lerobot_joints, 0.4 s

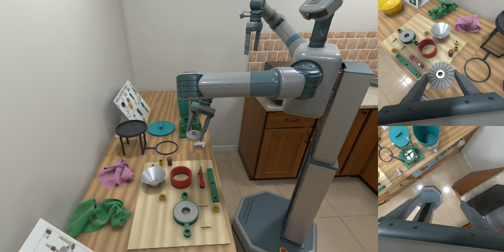R joints 121 56 -79 126 -53 108 -92, 396 -274 515, 0 0 -100, -19 -98 0, 128. L joints 92 36 -113 121 -108 99 -14, 517 277 165, 10 49 -87, 98 -19 0, 83. Torso joints 845. Base. Camera 93 1114 771, 41 -76 -51, -88 -47 -1
{"right_j1.pos": 121.3, "right_j2.pos": 55.5, "right_j3.pos": -79.3, "right_j4.pos": 125.5, "right_j5.pos": -53.1, "right_j6.pos": 107.7, "right_j7.pos": -91.6, "right_grip.pos": 100, "left_j1.pos": 91.9, "left_j2.pos": 35.6, "left_j3.pos": -113.0, "left_j4.pos": 120.7, "left_j5.pos": -107.7, "left_j6.pos": 99.3, "left_j7.pos": -13.7, "left_grip.pos": 65, "t1.pos": 844.6, "forward.pos": 0.0, "left.pos": 0.0, "turn_left.pos": 0.0}

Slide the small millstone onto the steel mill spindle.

{"right_j1.pos": 121.6, "right_j2.pos": 55.5, "right_j3.pos": -79.5, "right_j4.pos": 125.4, "right_j5.pos": -53.0, "right_j6.pos": 107.6, "right_j7.pos": -91.7, "right_grip.pos": 100, "left_j1.pos": 101.9, "left_j2.pos": 27.4, "left_j3.pos": -110.5, "left_j4.pos": 117.3, "left_j5.pos": -99.5, "left_j6.pos": 99.4, "left_j7.pos": -23.1, "left_grip.pos": 57, "t1.pos": 843.6, "forward.pos": 0.0, "left.pos": 0.0, "turn_left.pos": 0.0}
